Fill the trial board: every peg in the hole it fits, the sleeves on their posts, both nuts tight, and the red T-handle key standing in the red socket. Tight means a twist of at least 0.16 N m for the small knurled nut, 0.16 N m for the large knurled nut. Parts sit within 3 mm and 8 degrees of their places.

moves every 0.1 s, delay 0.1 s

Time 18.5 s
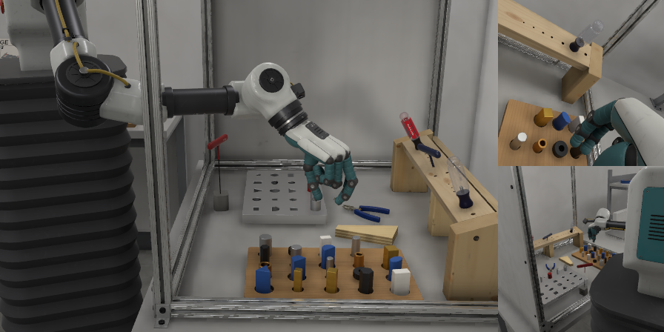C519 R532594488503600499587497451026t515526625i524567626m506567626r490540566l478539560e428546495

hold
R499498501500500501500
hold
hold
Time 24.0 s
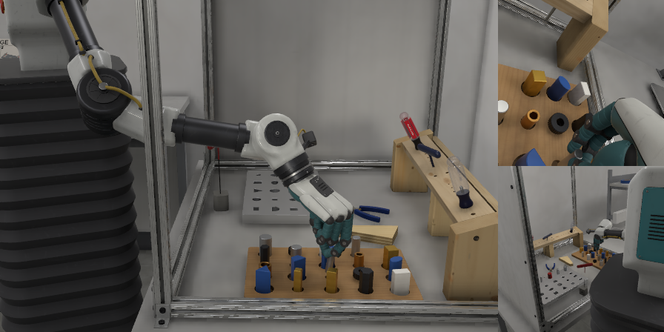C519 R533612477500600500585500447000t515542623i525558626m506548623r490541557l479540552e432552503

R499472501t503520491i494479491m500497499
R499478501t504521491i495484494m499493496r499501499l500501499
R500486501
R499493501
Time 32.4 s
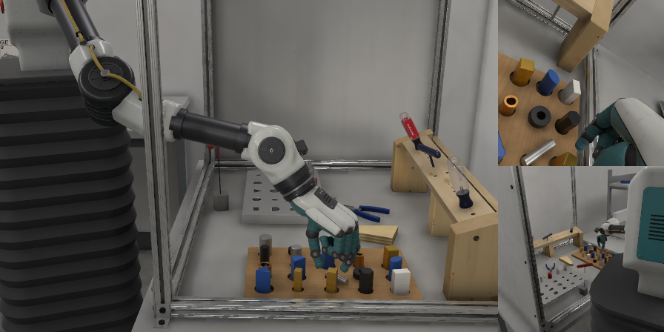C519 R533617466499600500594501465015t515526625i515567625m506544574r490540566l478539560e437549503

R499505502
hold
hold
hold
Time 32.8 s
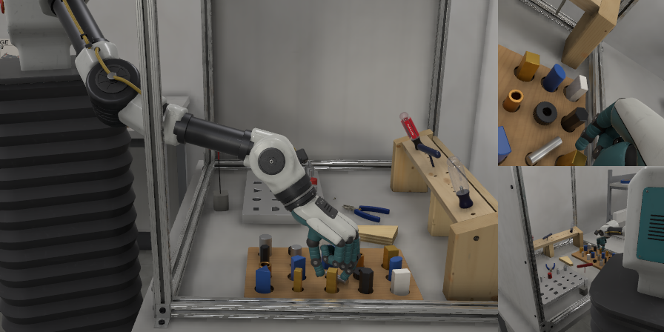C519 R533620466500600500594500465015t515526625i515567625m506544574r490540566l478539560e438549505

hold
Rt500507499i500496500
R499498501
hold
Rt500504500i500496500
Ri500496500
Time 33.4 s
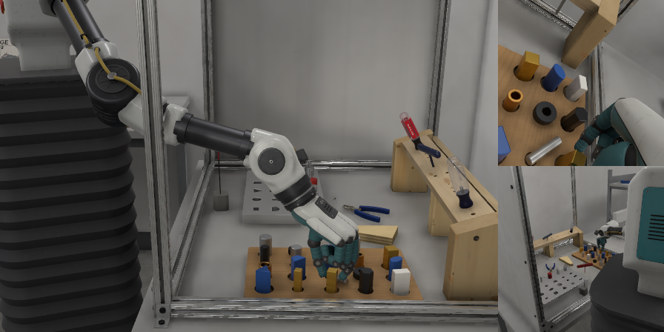C519 R533620466500600500594500465007t515532624i516564625m506544574r490540566l478539560e438549505

Rt500503500i500496500
Rt500499500i500499500
Rt501505498i501495498m500500499r500500499l501500499
Rt501511497i501490497m500500497r500500497l501500497
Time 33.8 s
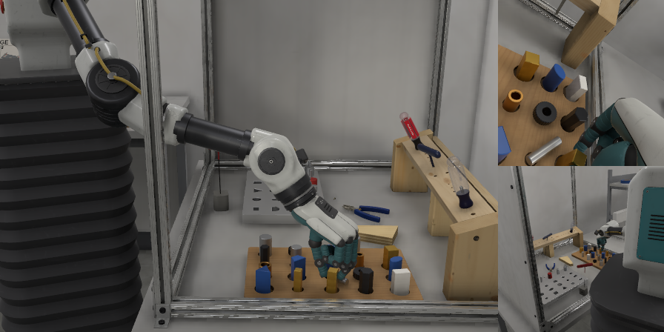C519 R533620466500600500594500465005t515532624i516561626m506544574r490540566l478539560e438549505

Rt501515495i502487495
Ri502488496m500500497r500500497
Rm500500497r500500497l501500497
Ri502488496m500500497
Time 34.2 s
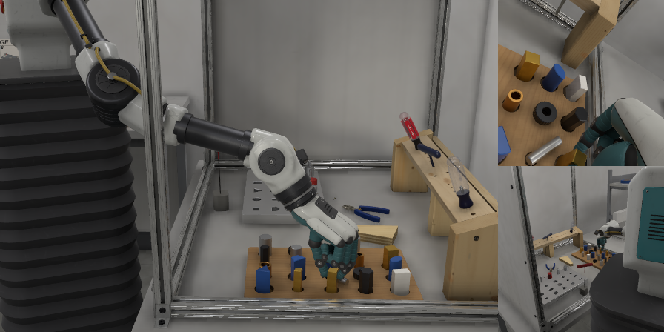C519 R533620466500600500594500465003t515534624i516560625m506544571r490540563l479539557e438549505

Rm500500497r500500497
Rm500500497r500500497l500500498
hold
Rt502513496m500500497r500501497l500500498
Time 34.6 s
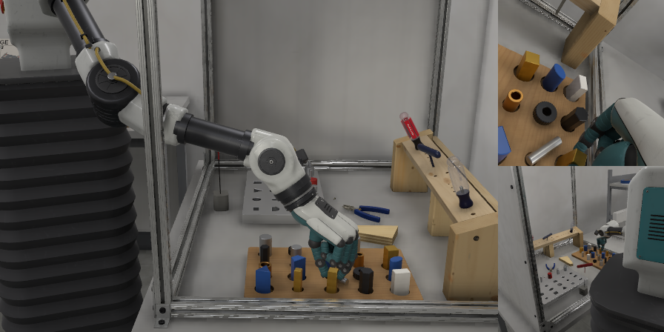C519 R533620466500600500594500465003t515534624i516560625m506544567r490540560l479539554e438549505

R498497502
Rm500500497l500501499
hold
Rm500501498r500501499l500501499
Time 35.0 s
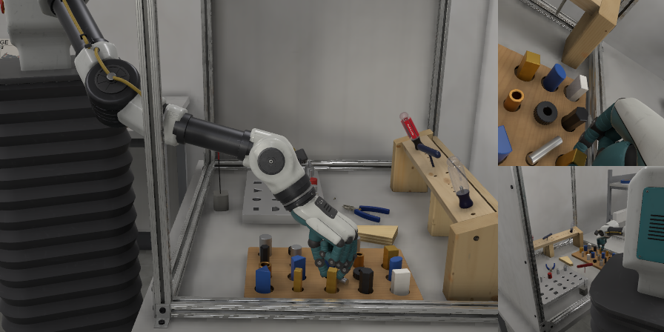C519 R533620467500600500594500465003t515534624i516560625m507544564r490541557l479540552e438549504

hold
hold
R499492501r499501499l500501499
R499485501
R498476501
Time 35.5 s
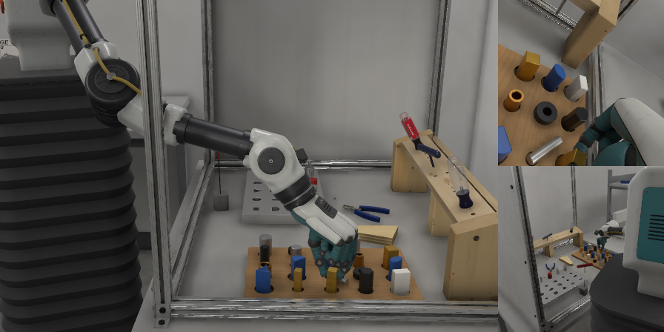C519 R533618466500600500594500465003t515534624i516560625m507545563r490542556l478541551e437549503

R498470502
R498467504500498500500
R498469509501495499500
R498479515501491500500
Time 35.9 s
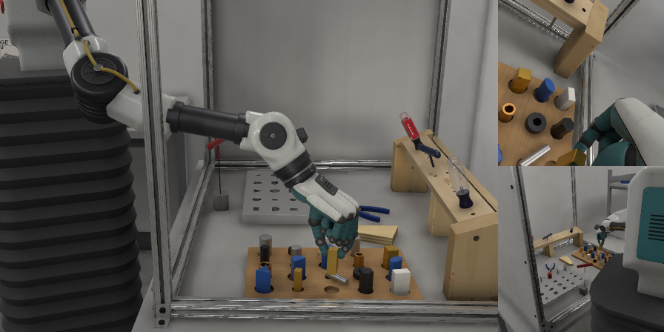C519 R533607467500600500594500467003t515534624i516560625m507545563r490542556l478542551e431543495

R497490520500488500500
R496496524500485500500
R495498527500483500500
R496498529501482499500
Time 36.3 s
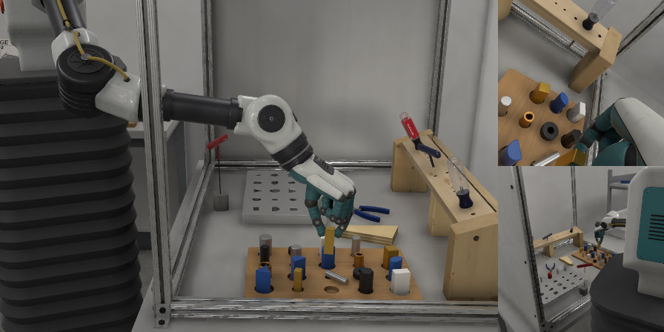C519 R532603476500600500599500485003t515534624i516560625m507545563r490542556l478542551e428541491

R496498529501482499500
R495498528500483500500
R495497529500483500500
R496498529501482500500
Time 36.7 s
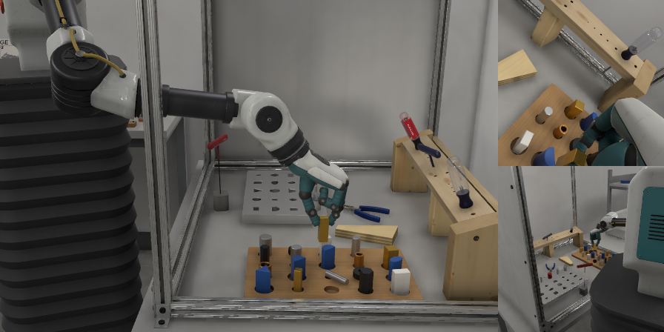C519 R530603488501600500599499511003t515534624i516560625m507545563r490542556l478542551e427540490

R496498528501482500500
R496498528501482500500
R496497529500482499500
R497497529500483499500
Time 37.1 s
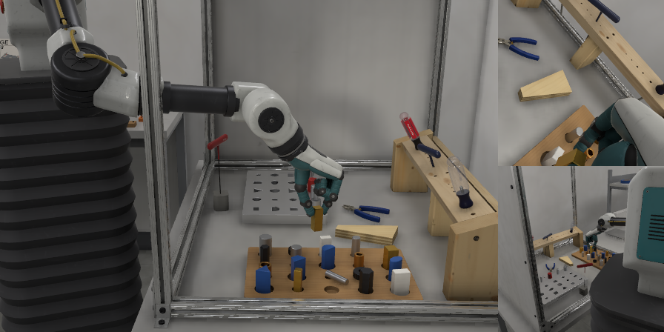C519 R529603499501600501593499536003t515534624i516560625m507545563r490542556l478542551e428541491

R496498529500483500500
R496499529501482500500
R496499528501482500500
R496499528500482500500
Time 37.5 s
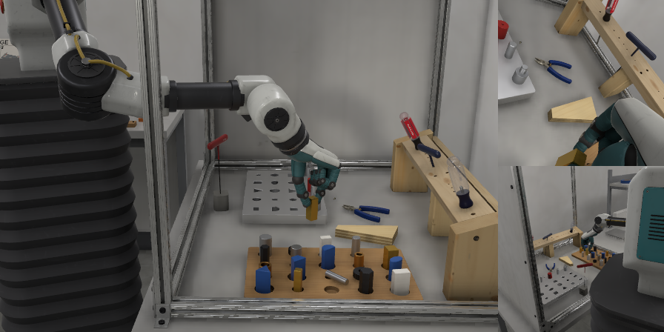C519 R528604511501600502581498559003t515534624i516560625m507545563r490542556l478542551e430544495

R496497528500483500500
R496497529501483500500
R496497529501482500500
R496498528500482500500
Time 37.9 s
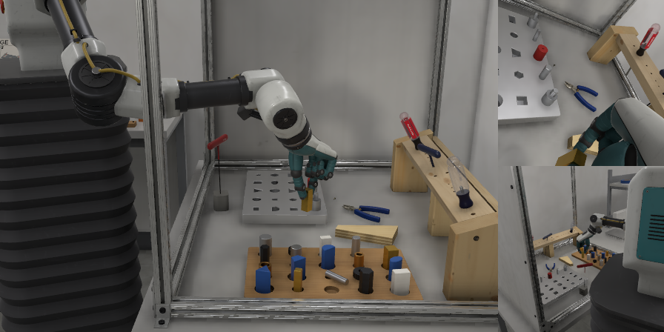C519 R527603523501600503563497578003t515534624i516560625m507545563r490542556l478542551e434549501

R496498528500482499500
R496498528500483499500
R496498529500483500500
R496498529500482500500
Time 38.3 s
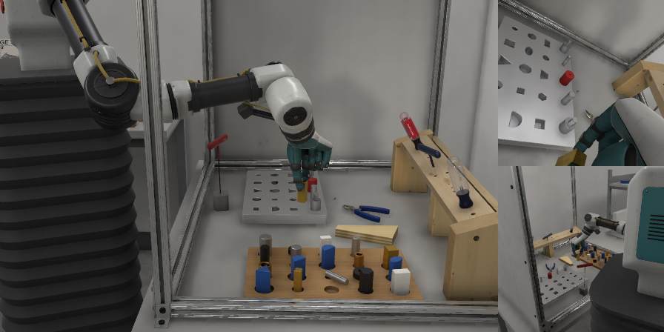C519 R525603534501600503541497591003t515534624i516560625m507545563r490542556l478542551e439553509

R496498528500482500500
R496498527500483500500
R496498526500484500500
R496503522500487500500
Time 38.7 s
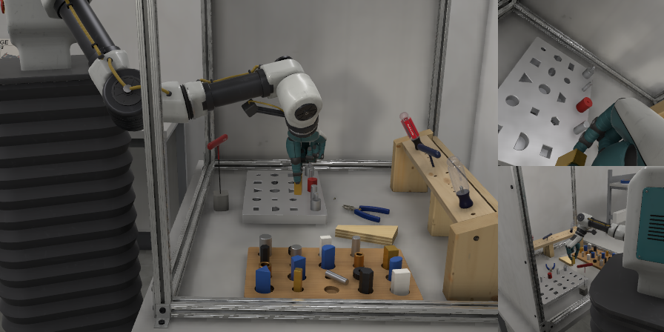C519 R524604546501600503517497599003t515534624i516560625m507545563r490542556l478542551e444556520

R497510516500490500500
R498514509500494500500
R499514503
R499508501
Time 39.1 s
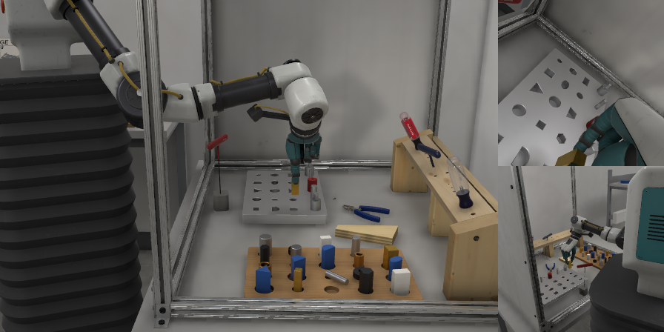C519 R524608551500600503504497600003t515534624i516560625m507545563r490542556l478542551e447557526

R498502500
hold
hold
hold
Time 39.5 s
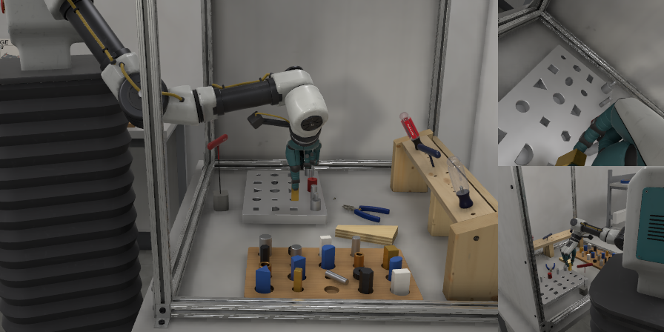C519 R524610551500600503504497600003t515534624i516560625m507545563r490542556l478542551e447558526

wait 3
R499498500
hold
hold
R499503501
R498508500500501500500
R498510500499501500500
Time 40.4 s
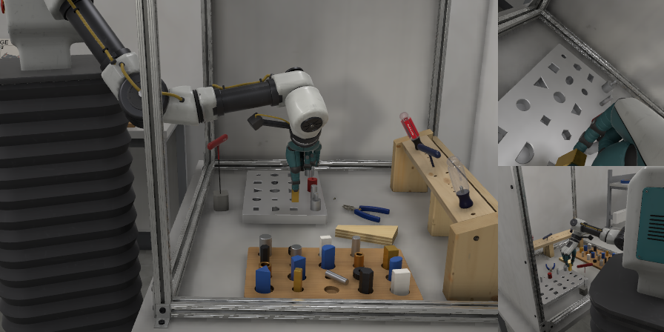C519 R524612551500600503505497600003t515534624i516560625m507545563r490542556l478542551e447558527

R498508500499501500500
R498504501
hold
hold
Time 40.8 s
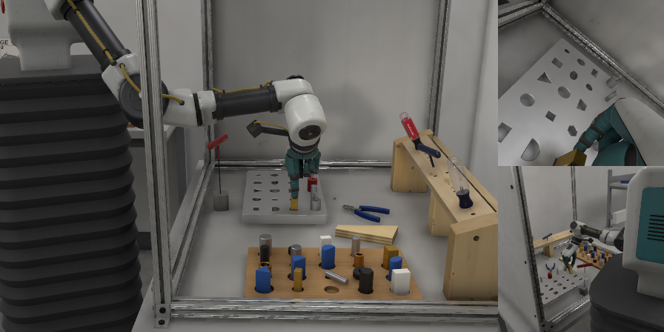C519 R523615551500600503506497600003t515534624i516560625m507545563r490542556l478542551e446558528

hold
R498499501
R498500500500500499500
R498502500
R499503500
R499504501
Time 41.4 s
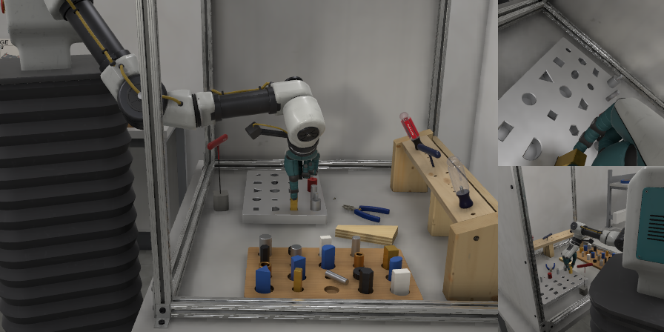C519 R523617551501600503505497600003t515534624i516560625m507545563r490542556l478542551e446559528

R499504501
R499504501
R499503500
R499501500
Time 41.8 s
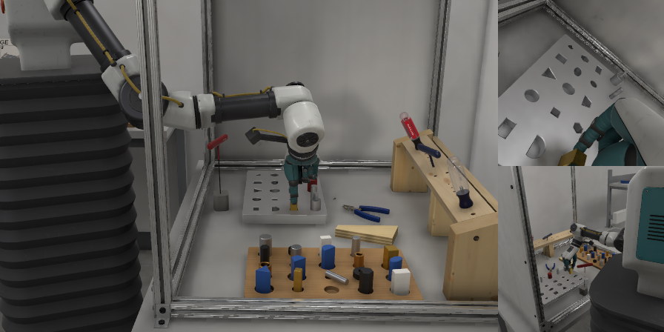C519 R523619551501600503505497600003t515534624i516560625m507545563r490542556l478542551e447559529

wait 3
Rt501507498i501494498
Rt501500500i500499500
Rt500498500i500502500
Rt500496500i500504500
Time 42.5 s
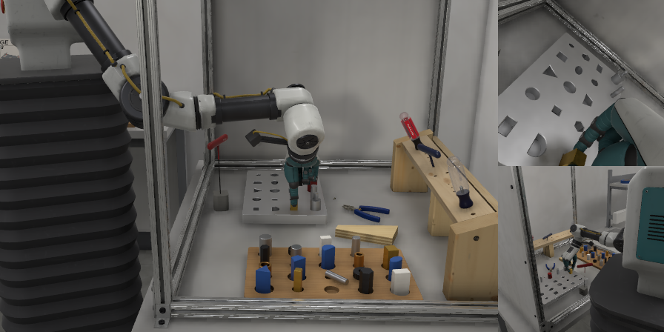C519 R523620551501600503505497600006t515533624i516562625m507545563r490542556l478542551e447559529

Rt500496500i500504500
hold
R499499501t500497500m500499505r500500503l500499504
Rm500499506r500499504l500499503
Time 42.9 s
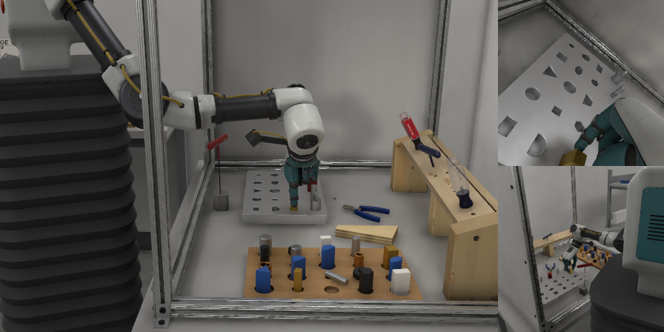C519 R523620551501600503505497600011t515529624i516565625m507545563r490542556l478541551e447559529

R499498501t500498500i500501500m500500506r500498508l501498506
Ri499501500m500500503l500500503
Rm500500502l500500503
Rm500500502r500500502l500500502
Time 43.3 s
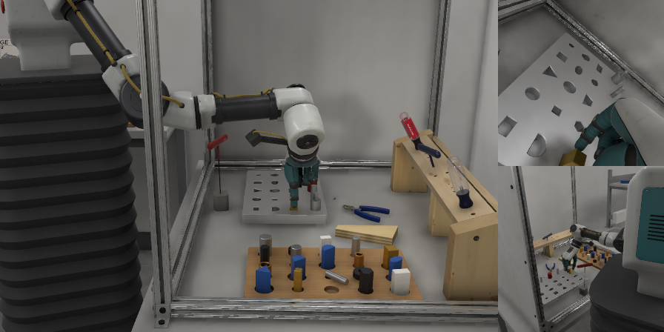C519 R523620551501600503505497600013t515527624i515567625m507544569r490540564l478540557e447559529

Rm500500502r500500502
R499494501t500496500i500503500m500500502
R499488500m500500502l501500501
R499480499500501500500m499500502
R500473497500502500500m499500502
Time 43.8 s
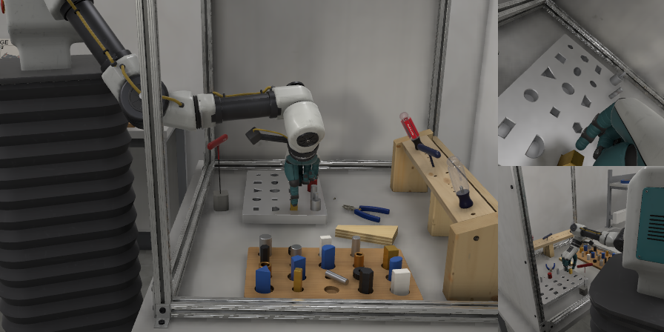C519 R523617551501600503506497600017t515524624i515569625m507544572r490540566l479540559e446559527

R501476493500505500500l500499501
R502485487500510500500m500500501
R503494483500513501500m500500501
R504497480500516500500
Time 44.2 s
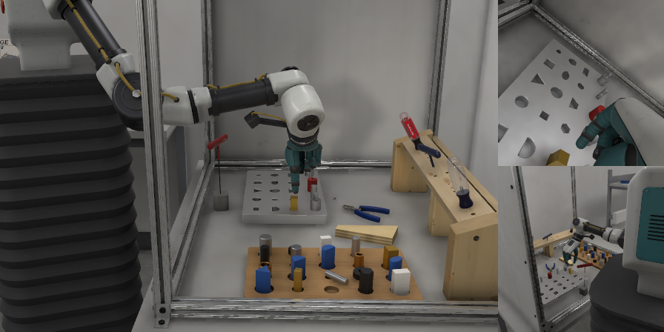C519 R524609546501600502516498599018t515524624i515570625m506544574r490540566l479539560e443557520

R504498479500517500500
R504498478500517500500
R504498478500517500500
R504499477499518500500
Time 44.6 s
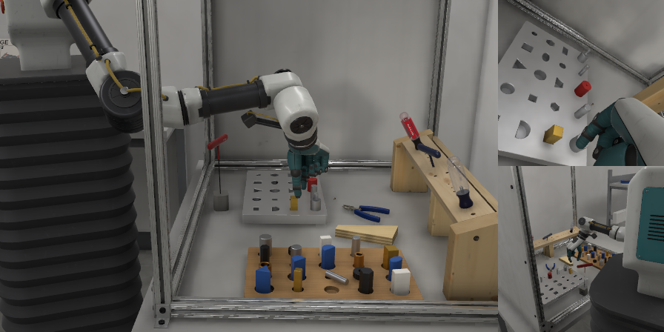C519 R526609537501600502539498592018t515524624i515570625m506544574r490540566l479539560e439555513

R505498478499518500500
R505498478500517500500
R504498477500517500500
R504499477499517500500
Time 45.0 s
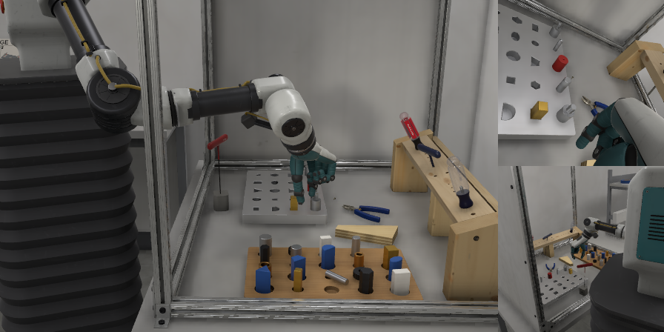C519 R528609527501600502562498579018t515524624i515570625m506544574r490540566l479539560e435553507

R504499477499517500500
R505499478499518500500
R505498478499518500500
R505498479500517500500
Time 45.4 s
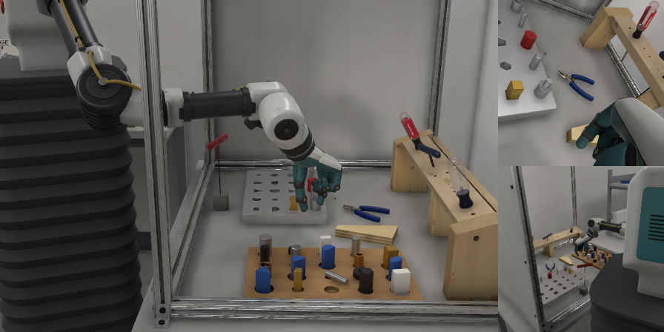C519 R531609517500600501580499560018t515524624i515570625m506544574r490540566l479539560e433551503

R505499478500517500500
R505499478499517500500
R505499477499518500500
R504498478499517500500
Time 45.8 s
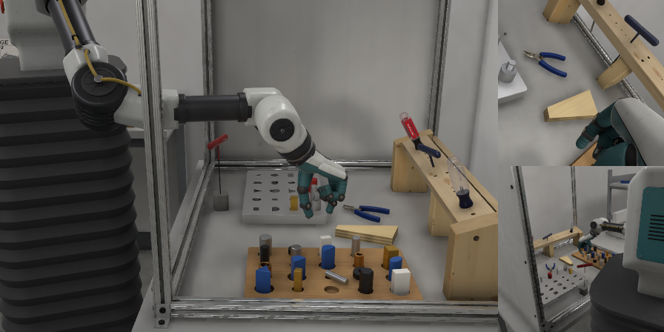C519 R533609507500600501592500539018t515524624i515570625m506544574r490540566l479539560e432550501

R504499481499515500500
R503502484499513500500
R502506489500509500500
R501509496500504500500
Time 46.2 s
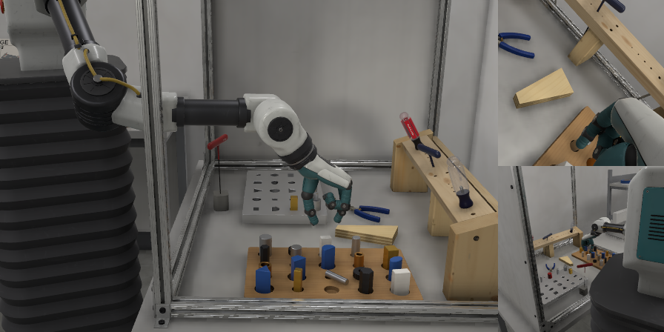C519 R535610499500600500598500518018t515524624i515570625m506544574r490540566l479539560e432551502

R500508500
hold
R499500501
hold
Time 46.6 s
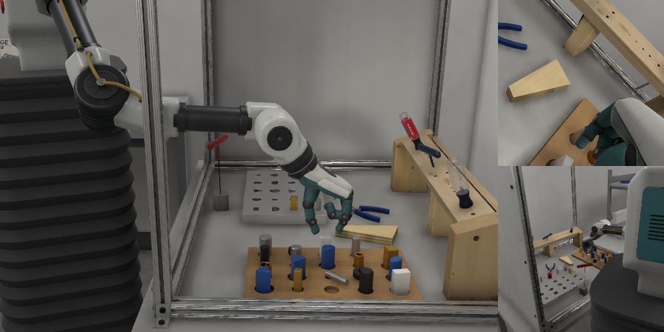C519 R535614498500600500599500517018t515524624i515570625m506544574r490540566l479539560e433552504

hold
hold
R498502501
R497506501
R497508501499500500500
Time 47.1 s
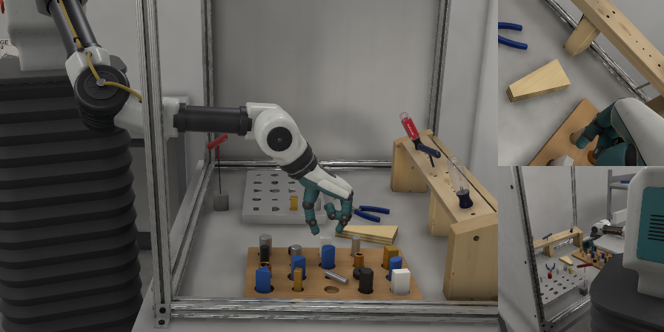C519 R535615498500600500599500517018t515524624i515570625m506544574r490540566l479539560e432552504

R499508501
R500507502
R499506502
R499503501
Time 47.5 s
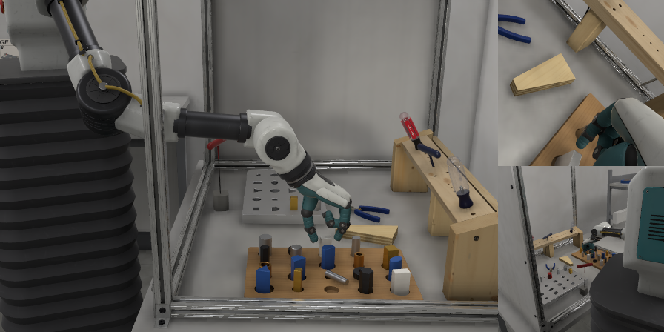C519 R534619499500600500599500517018t515524624i515570625m506544574r490540566l479539560e433554506

hold
R499498501
hold
Rt500504500i500495500
hold
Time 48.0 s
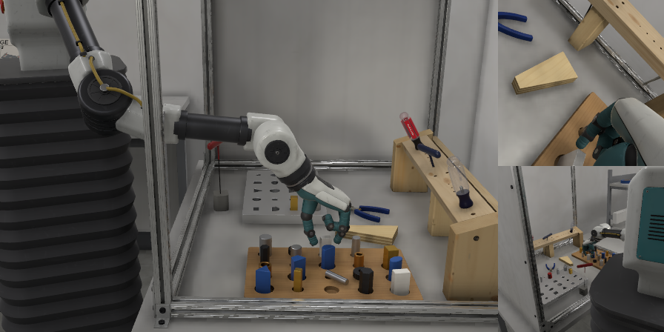C519 R534620499500600499599500517017t515524624i515569625m506544574r490540566l479539560e433554507

Ri500495500
Rt500503501i500495500
Rt500503501i500495500
Rt500503500i500495500
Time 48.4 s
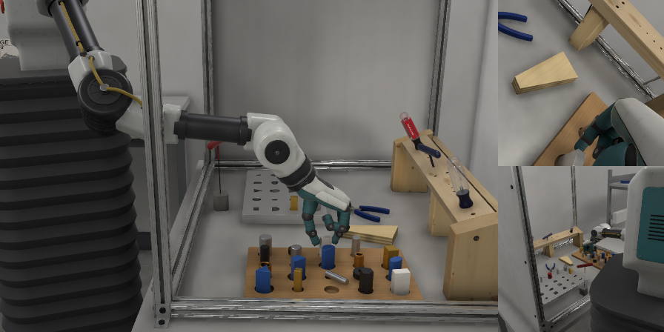C519 R534620499500600499599500517010t515528625i515563626m506544574r490540566l479539560e433554507

Rt500505500i501494500
Rt500504499i501496499
Rt500510497i501492497m500500498r500500498l500501498
Rt501515495i502487495m500500497r500500497l501500497
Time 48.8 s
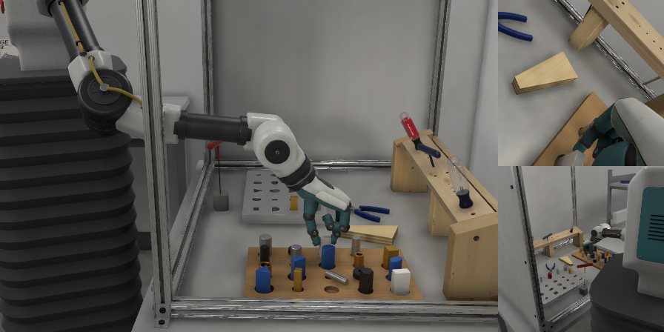C519 R534620499500600499599500517008t515530625i516561626m506544574r490540566l479539559e433554507

Rt501515495i502486495
Rt502515496m500500497r500500497l501501497
Ri502485495m500500497r500500497l501501497
Rm500500497
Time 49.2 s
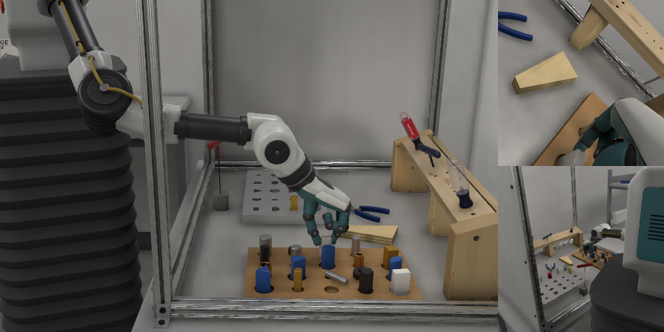C519 R534620499500600499599500517007t515531624i516561625m506544570r490540562l479540555e433554507

Rm500500497r500500497l500500498
R499497501
R499491501m500500497r500501497l500500498
R499484500
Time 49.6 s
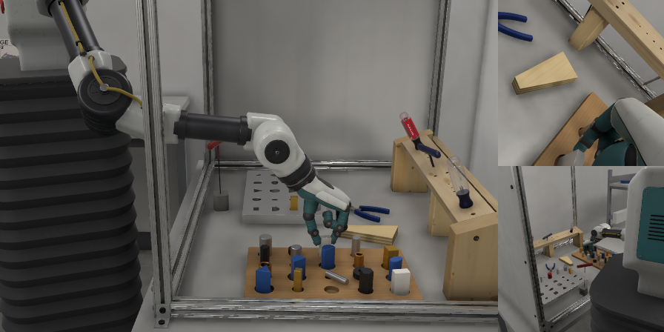C519 R534619499500600499599500517007t515531624i515560625m506544567r490540559l479540553e433554506

R499475500m500500497r500501498l500501498
R499470501500499500500
R497469505500497500500m500500497r500501499
R494473510500494500500
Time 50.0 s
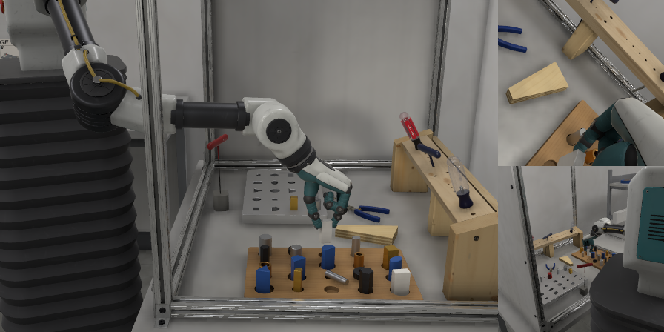C519 R534608499500600499598500518007t515531624i515560625m506544564r490541557l478541551e431549500

R490483515500490500500
R488492519501487500500m500501499r500501499l500501500
R486498522501485501500
R485498524500484500500
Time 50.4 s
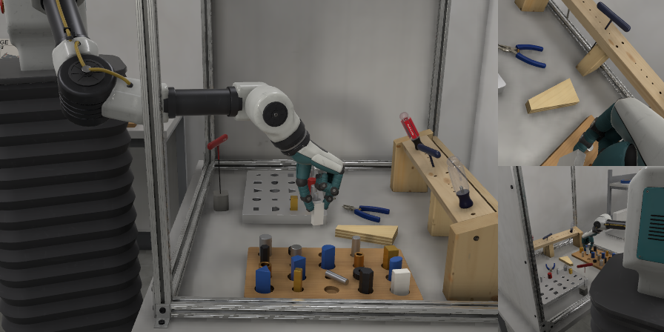C519 R529604506500600499594500535007t515531624i515560625m506545562r490542556l478542551e427546495

R484499525500483500500
R484498525501482500500
R484498525501482500500
R484499525500483500500
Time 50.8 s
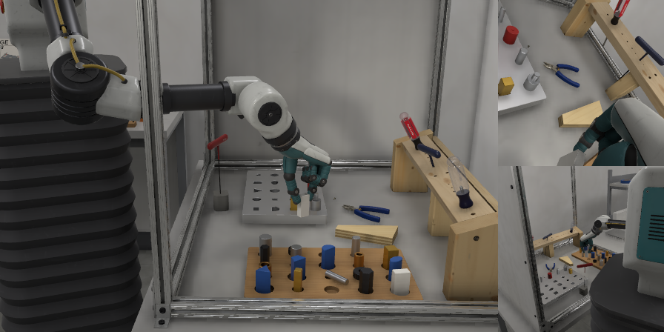C519 R523604516501600500582500558007t515531624i515560625m506545562r490542556l478542551e425544493

R484499525500483500500
R484498525501482500500
R485498524501482500500
R484498525500483500500
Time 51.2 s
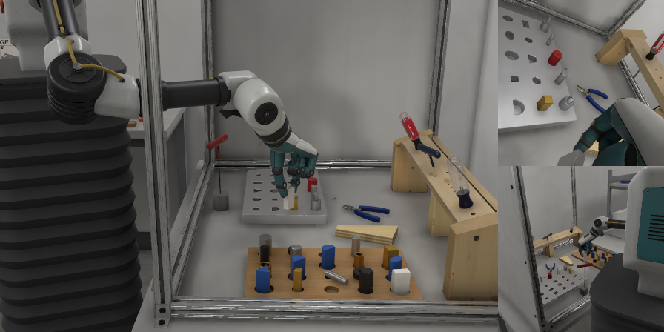C519 R517604526501600500564499577007t515531624i515560625m506545562r490542556l478542551e424545493

R484498525500483500500
R484498525500483500500
R485498525501483500500
R485499525501482500500
